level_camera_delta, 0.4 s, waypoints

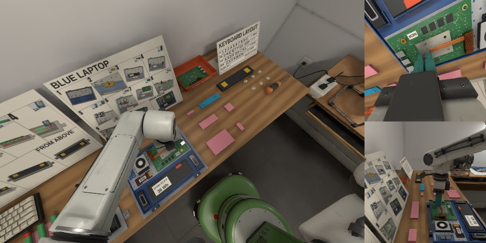R -55 526 112, 0 100 0, -93 0 -38, 7. Base. Head -35 68. Camera 568, 0 93 38, 100 0 0

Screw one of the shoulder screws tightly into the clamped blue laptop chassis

R500498500500494500515 B500500500
